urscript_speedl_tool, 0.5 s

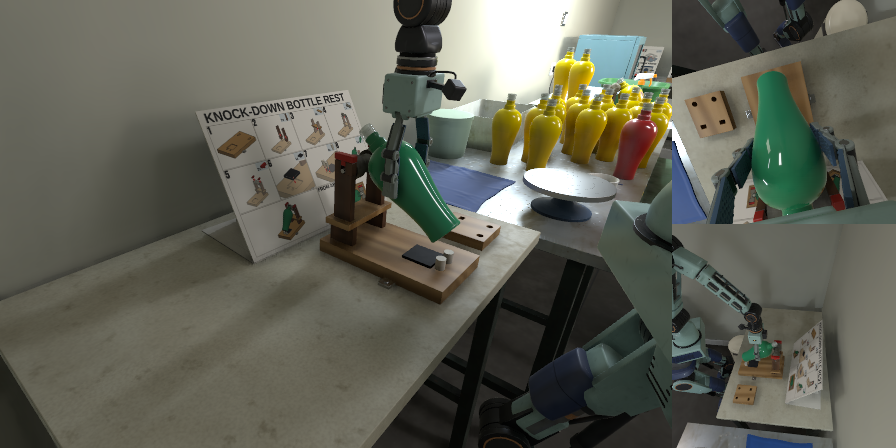R 130 253 687, 0 100 -1, -63 0 -78, 88. Base. Camera 420, 1 45 89, 100 -2 0

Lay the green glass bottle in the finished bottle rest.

speedl(in_tool([0.000, -0.005, 0.010, 0.00, 0.00, 0.03]), a=5)
rq_move(110)
set_base([0.000, 0.000, 0.000])
